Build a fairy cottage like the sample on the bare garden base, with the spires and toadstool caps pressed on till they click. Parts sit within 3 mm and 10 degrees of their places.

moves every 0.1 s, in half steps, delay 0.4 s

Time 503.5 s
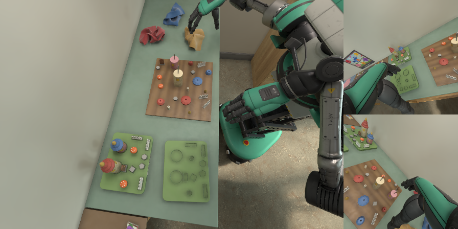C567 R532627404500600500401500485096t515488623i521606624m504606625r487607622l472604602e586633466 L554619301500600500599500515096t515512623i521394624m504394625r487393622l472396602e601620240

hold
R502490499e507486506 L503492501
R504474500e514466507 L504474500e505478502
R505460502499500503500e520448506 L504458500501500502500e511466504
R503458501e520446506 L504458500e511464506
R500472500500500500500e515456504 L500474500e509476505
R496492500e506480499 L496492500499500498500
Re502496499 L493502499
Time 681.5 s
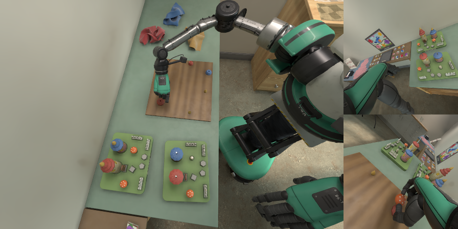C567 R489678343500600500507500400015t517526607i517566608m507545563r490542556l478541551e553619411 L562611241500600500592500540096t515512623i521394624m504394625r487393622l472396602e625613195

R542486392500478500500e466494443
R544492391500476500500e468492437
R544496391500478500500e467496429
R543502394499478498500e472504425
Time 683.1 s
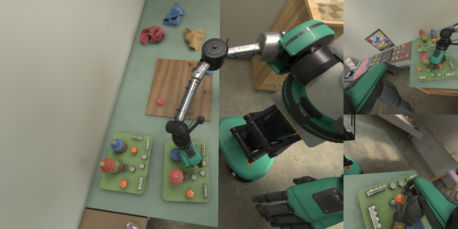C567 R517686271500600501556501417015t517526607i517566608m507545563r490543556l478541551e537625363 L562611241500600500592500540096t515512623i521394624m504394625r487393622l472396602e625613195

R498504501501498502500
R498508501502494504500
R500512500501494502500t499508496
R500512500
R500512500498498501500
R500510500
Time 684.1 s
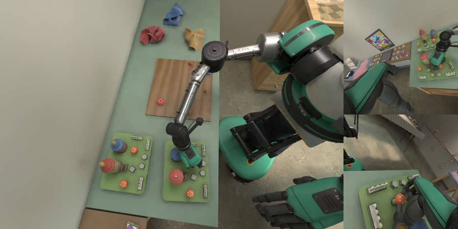C567 R517689271498600500559501420015t517526607i517566608m507545563r490543556l478541551e537627362 L562611241500600500592500540096t515512623i521394624m504394625r487393622l472396602e625613195

hold
hold
R500500500
hold
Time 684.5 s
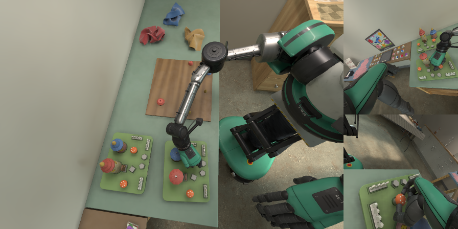C567 R517690271498600500559502420015t517526606i517566608m507545563r490543556l478541551e537627362 L562611241500600500592500540096t515512623i521394624m504394625r487393622l472396602e625613195

hold
hold
R500500500
hold
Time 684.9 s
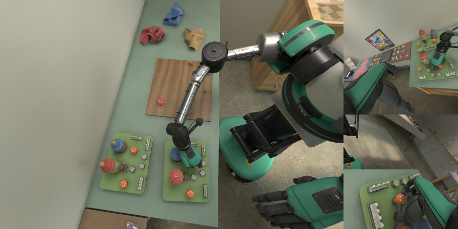C567 R517690271498600500559502420015t517526606i517566608m507545563r490543556l478541551e537627362 L562611241500600500592500540096t515512623i521394624m504394625r487393622l472396602e625613195

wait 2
Rt499506498i501493497
Rt500502499i501498499
Rt500499500i500501500
Rt500498500i500501500
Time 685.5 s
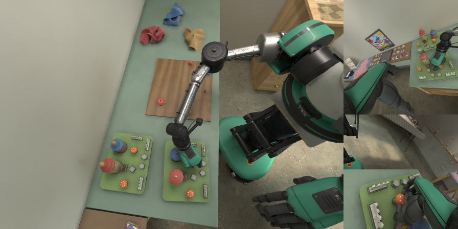C567 R517690271498600500559501420015t517526607i517566608m507545563r490543556l478541551e537627362 L562611241500600500592500540096t515512623i521394624m504394625r487393622l472396602e625613195

Rt500497500i500501500
Rt500497500i500502500
Rt499493501i499507500m500499502r500499502l500499501
Rt499495500m500499506r500499504l500499503
Rt500498500m500498507l500499503
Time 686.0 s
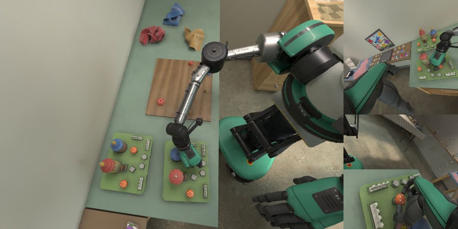C567 R517690271498600500559502420018t517524606i517568608m507545563r490543556l478541551e537627362 L562611241500600500592500540096t515512623i521394624m504394625r487393622l472396602e625613195

Ri500501499m500500506r500499506l501499505
R500496500m500500505
R502490499r500500503l500500503
R503480501t500498500i500502500m500500502r500500502l500500502
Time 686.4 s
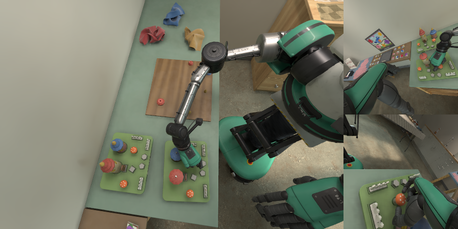C567 R517690271498600500559501420026t516518607i516575608m507543568r490542559l478540553e537627362 L562611241500600500592500540096t515512623i521394624m504394625r487393622l472396602e625613195

R503466507500502500500m500500501r500500502l500500502
R503454523502506499500
R512456552502514499500
R518464577500522500500
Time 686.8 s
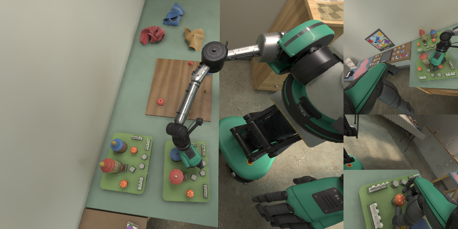C567 R517688271498600500559501420026t517518607i517575607m507543573r490541564l478540558e537626362 L562611241500600500592500540096t515512623i521394624m504394625r487393622l472396602e625613195

R524476594500526500500r500499501e519476618
R525484603499528498500e531478620
R526490604499528498500e542484617
R526492604499528498500e554490614
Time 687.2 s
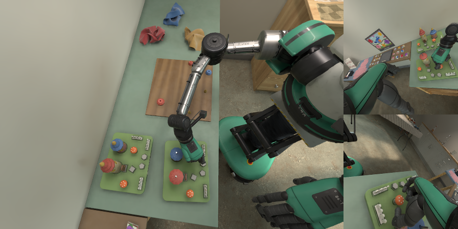C567 R519680281497600501552502414028t516517607i516577607m506543574r490541565l478540559e538622375 L562611241500600500592500540096t515512623i521394624m504394625r487393622l472396602e625613195

R529496605501528497500e565494609
R529500605501528497500e573496601
R526500604501528497500e584498597
R526502604501530497500e590498587
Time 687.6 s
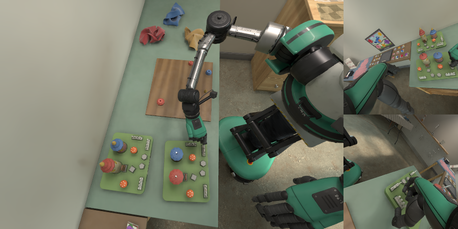C567 R524677302498600500533501406028t516517607i516577607m506543574r490540566l478540559e546618400 L562611241500600500592500540096t515512623i521394624m504394625r487393622l472396602e625613195

R524502605502530499500
R526504604502528499500
R525504607501528497500
R525506607499528498500
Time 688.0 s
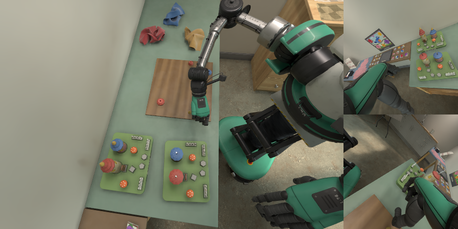C567 R530677324499600500512501401028t516517607i516577607m506543574r490540566l478540559e564617421 L562611241500600500592500540096t515512623i521394624m504394625r487393622l472396602e625613195

R525510607500528500500
R526510604502528499500
R526510604501528497500e619498513
R526512604501528497500
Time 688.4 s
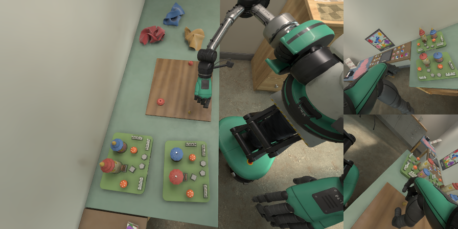C567 R535678346499600500491500400028t516517607i516577607m506543574r490540566l478540559e588617434 L562611241500600500592500540096t515512623i521394624m504394625r487393622l472396602e625613195

R526516604500528500500
R526522604502528499500
R525524603502528499500
R525526596499526498500e572502480
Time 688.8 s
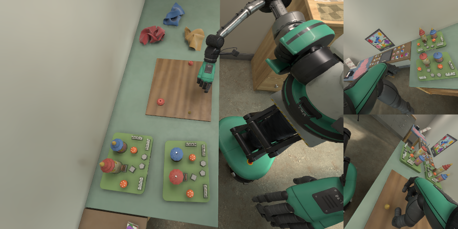C567 R541680368499600500471500404028t516517607i516577607m506543574r490540566l478540559e614616437 L562611241500600500592500540096t515512623i521394624m504394625r487393622l472396602e625613195

R520528581499520498500e554508483
R516528561502516499500e534508487
R508524538502510499500
R505518517
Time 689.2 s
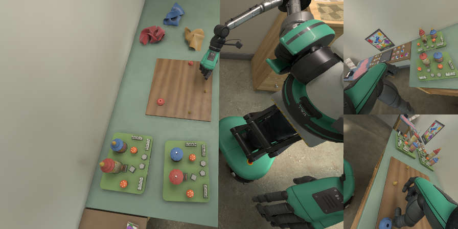C567 R546685389500600500452500412028t516517607i516577607m506543574r490540566l478540559e633615434 L562611241500600500592500540096t515512623i521394624m504394625r487393622l472396602e625613195

R502510505500502500500
hold
hold
R500500500
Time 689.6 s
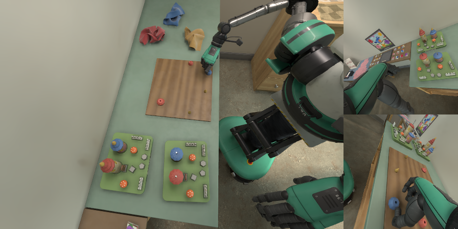C567 R549691398500600500445500416028t516517607i516577607m506543574r490540566l478540559e637616432 L562611241500600500592500540096t515512623i521394624m504394625r487393622l472396602e625613195

R500508500
R500516500
R500526500
R498534501
R498532501
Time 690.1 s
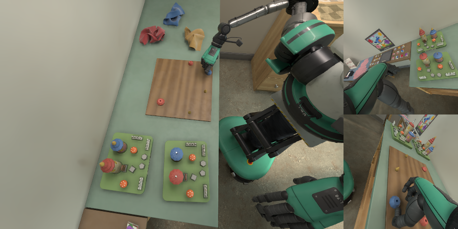C567 R549691399500600500445500417028t516517607i516577607m506543574r490540566l478540559e637616432 L562611241500600500592500540096t515512623i521394624m504394625r487393622l472396602e625613195

R500524500t500503500i500497500
R500514500t500506499i500495500
R500506500i500495500
R500502500t500503500i500495500
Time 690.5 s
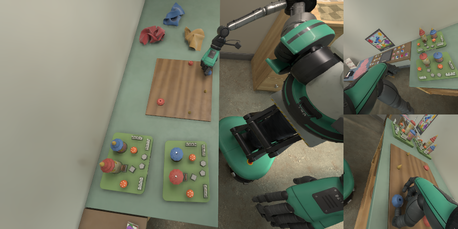C567 R548697399500600500445500417028t516517607i516577607m506543574r490540566l478540559e635618433 L562611241500600500592500540096t515512623i521394624m504394625r487393622l472396602e625613195

Rt500497500i500500501
Rt500499500i500498499r500500499
Rt500504499i501495498m500500497r500500497l501500498
Rt500507498i501493497
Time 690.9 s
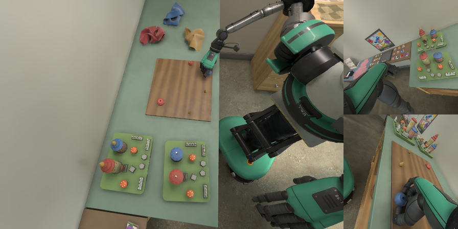C567 R548700399500600500445500417021t516522606i517572607m506543574r490540566l478540559e634618433 L562611241500600500592500540096t515512623i521394624m504394625r487393622l472396602e625613195

Ri501494498m500500497r500500497l501500497
Rt501507498i501492498m500500497r500500497
Rm500500497r500500497l500500498
R500498500m500500497r500500497l500500498
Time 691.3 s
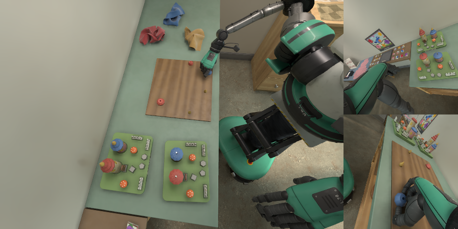C567 R548700399500600500445500417020t516522606i517570607m507543572r490540564l479540558e634618433 L562611241500600500592500540096t515512623i521394624m504394625r487393622l472396602e625613195

R500492500m500500497r500500497l500501498
R499480498
R497464493t500507498m500500497r500501498l500501498
R495450483
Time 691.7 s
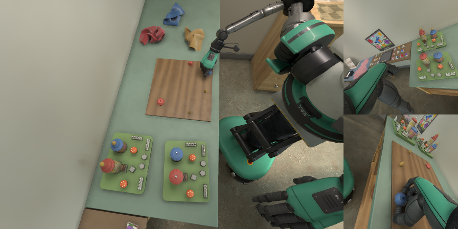C567 R548700399500600500445500417019t517522606i517570607m507543568r490540561l479540555e634618433 L562611241500600500592500540096t515512623i521394624m504394625r487393622l472396602e625613195

R488440462
R478436440m500501499r500501499l500501499e481486506
R469440420500502500500e459490511
R464446409e444490516
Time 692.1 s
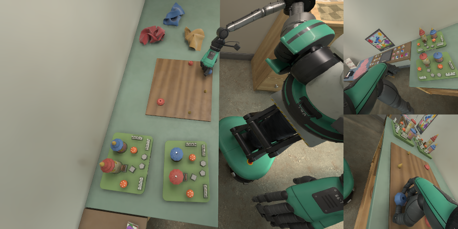C567 R548695398500600500445500417019t517523607i517570607m507543565r490540558l478541553e635616433 L562611241500600500592500540096t515512623i521394624m504394625r487393622l472396602e625613195

R460454404500502500500m500501499r499501499l500500499e425492518
R459462402
R459466400500502500500
R460468399r500502499
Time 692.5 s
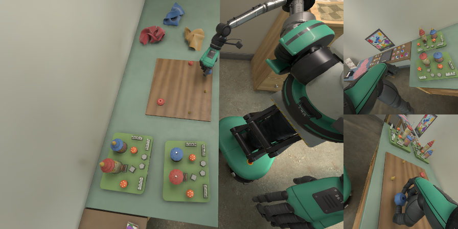C567 R543682384500600500444500417020t517523607i517570607m507544563r490541557l478542551e628613435 L562611241500600500592500540096t515512623i521394624m504394625r487393622l472396602e625613195

R462474399498502501500
R460476398
R459478396498502501500
R459478396
